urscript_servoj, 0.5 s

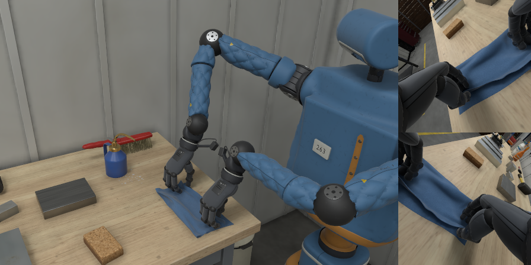R joints -50 126 15 120 49 -31 81, 428 -348 20, -20 -1 -98, 98 5 -20, 22, tips 17 27 124, 25 65 124, 6 66 124, -14 66 121. L joints 72 -13 -91 78 -138 91 -86, 420 -166 19, -19 -3 -98, -98 -5 19, 11, tips 18 -37 121, 25 -63 123, 6 -66 123, -14 -64 121. Torso joints 414. Camera 951 518 742, -50 -74 -45, -84 54 3
servoj([-0.8682, 2.2013, 0.2589, 2.0915, 0.8627, -0.5417, 1.4159]) # right
rq_move(197) # right
set_thumb([0.017, 0.027, 0.124]) # right
set_index([0.025, 0.065, 0.124]) # right
set_middle([0.006, 0.066, 0.124]) # right
set_ring([-0.014, 0.066, 0.121]) # right
servoj([1.2484, -0.2221, -1.5811, 1.3610, -2.4025, 1.5800, -1.4933]) # left
rq_move(227) # left
set_thumb([0.018, -0.037, 0.121]) # left
set_index([0.025, -0.063, 0.123]) # left
set_middle([0.006, -0.066, 0.123]) # left
set_ring([-0.014, -0.064, 0.121]) # left
set_torso([0.414])

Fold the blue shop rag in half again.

servoj([-0.8673, 2.3549, 0.2158, 1.9947, 1.1621, -0.4466, 1.2602]) # right
rq_move(248) # right
set_thumb([0.018, 0.042, 0.120]) # right
set_index([0.025, 0.059, 0.123]) # right
set_middle([0.006, 0.062, 0.123]) # right
set_ring([-0.014, 0.061, 0.121]) # right
servoj([1.2516, -0.2280, -1.5265, 1.2662, -2.3047, 1.5511, -1.5921]) # left
rq_move(252) # left
set_thumb([0.018, -0.043, 0.120]) # left
set_index([0.025, -0.058, 0.122]) # left
set_middle([0.006, -0.061, 0.123]) # left
set_ring([-0.014, -0.059, 0.121]) # left
